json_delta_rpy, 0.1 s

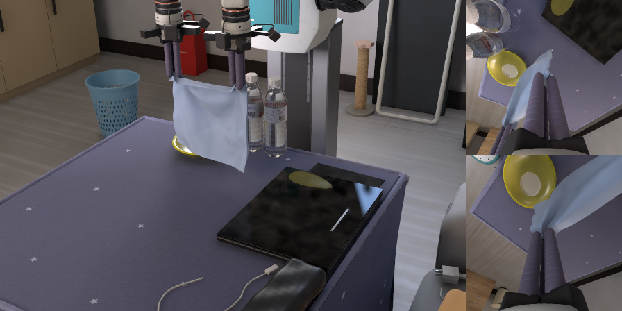R 661 -9 932, 0 0 -100, -11 99 0, 9. L 661 182 932, 0 0 -100, 70 71 0, 9. Camera 1870 901 1460, -76 -46 -46, -51 86 -4

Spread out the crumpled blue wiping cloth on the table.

{"right": {"position": {"x": 4.9, "y": 0.0, "z": -4.4}, "rotation": {"roll": -0.1, "pitch": -0.8, "yaw": 0.0}, "grip": 0.04}, "left": {"position": {"x": 4.9, "y": -0.2, "z": -4.0}, "rotation": {"roll": 0.1, "pitch": -0.7, "yaw": 0.0}, "grip": 0.04}}
